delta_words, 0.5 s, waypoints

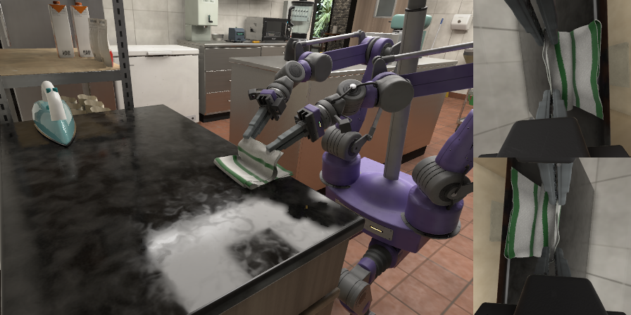R 45 275 735, -49 55 -67, -47 -82 -33, 9. L 97 276 659, -81 46 -37, 38 88 27, 3. Camera 1140, 2 42 91, 100 -4 0

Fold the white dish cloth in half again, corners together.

R left 22 up 35 near 15 close 2 L left 21 up 34 near 14 open 1
